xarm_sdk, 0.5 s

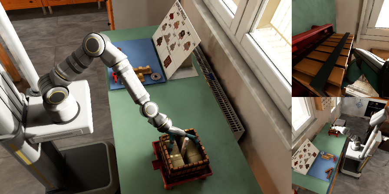R 522 -310 133, -1 -71 -70, 100 -5 4, 81, tips 1 -11 99, 17 110 90, 3 110 92. Base. Camera 289 -677 987, 14 61 -78, 98 -22 1
arm.set_servo_cartesian([521.9, -309.9, 132.9, 177.1, 45.5, 84.9])
arm.set_gripper_position(850)
arm.move_thumb(1.3, -11.4, 99.3)
arm.move_index(16.9, 110.2, 89.9)
arm.move_middle(3.1, 110.0, 91.9)
base.move(0.0, 0.0, 0.0)

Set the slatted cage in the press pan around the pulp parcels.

arm.set_servo_cartesian([525.6, -312.0, 135.0, 178.0, 45.9, 88.3])
arm.move_thumb(12.3, -22.0, 96.1)
arm.move_index(17.8, 103.7, 93.5)
arm.move_middle(2.9, 109.2, 91.5)
base.move(0.0, -0.1, 0.0)
